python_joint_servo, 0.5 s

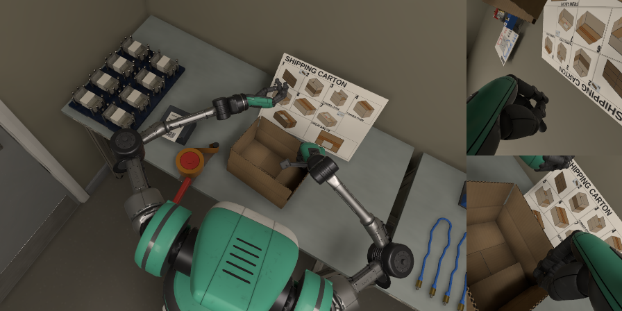R joints 87 40 -60 118 -116 91 -131, 477 -51 1059, 0 0 -100, 93 37 0, 0, tips 14 46 122, 22 51 126, 4 49 125, -12 51 122, -28 102 103. L joints 91 56 -87 95 46 7 -72, 694 140 1119, 95 -14 27, 6 96 26, 0, tips 19 -70 111, 21 -86 129, 4 -43 121, -13 -72 122, -27 -74 109. Torso joints 231. Base. Camera -80 20 2122, 41 12 -91, 44 -90 8
right.servo_j([1.526, 0.692, -1.048, 2.063, -2.025, 1.590, -2.292])
right.gripper.move(0.000)
right.move_thumb(0.014, 0.046, 0.122)
right.move_index(0.022, 0.051, 0.126)
right.move_middle(0.004, 0.049, 0.125)
right.move_ring(-0.012, 0.051, 0.122)
right.move_little(-0.028, 0.102, 0.103)
left.servo_j([1.580, 0.974, -1.512, 1.654, 0.799, 0.126, -1.256])
left.gripper.move(0.000)
left.move_thumb(0.019, -0.070, 0.111)
left.move_index(0.021, -0.086, 0.129)
left.move_middle(0.004, -0.043, 0.121)
left.move_ring(-0.013, -0.072, 0.122)
left.move_little(-0.027, -0.074, 0.109)
torso.move(0.231)
base.move(0.000, 0.000, 0.000)

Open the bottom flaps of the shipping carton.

right.servo_j([1.531, 0.690, -1.045, 2.062, -2.023, 1.595, -2.292])
right.move_thumb(0.019, 0.070, 0.109)
right.move_index(0.019, 0.034, 0.118)
right.move_middle(0.005, 0.042, 0.121)
right.move_little(-0.028, 0.103, 0.103)
left.servo_j([1.545, 0.946, -1.291, 1.724, 1.224, -0.558, -0.790])
left.gripper.move(0.016)
left.move_thumb(0.015, -0.043, 0.124)
left.move_index(0.021, -0.098, 0.125)
left.move_middle(0.004, -0.051, 0.125)
left.move_ring(-0.013, -0.065, 0.122)
left.move_little(-0.027, -0.069, 0.109)
torso.move(0.229)
